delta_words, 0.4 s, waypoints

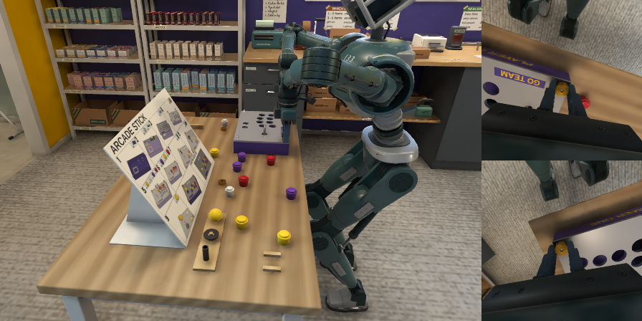R 185 501 1340, 0 100 0, -18 0 -98, 22. L 160 504 1070, 0 100 0, -1 0 -100, 22. Base. Camera 572, 0 49 87, 100 0 0

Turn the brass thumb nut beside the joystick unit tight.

R right 0 cw 47 close 22 L right 0 cw 44 close 22 B500500500
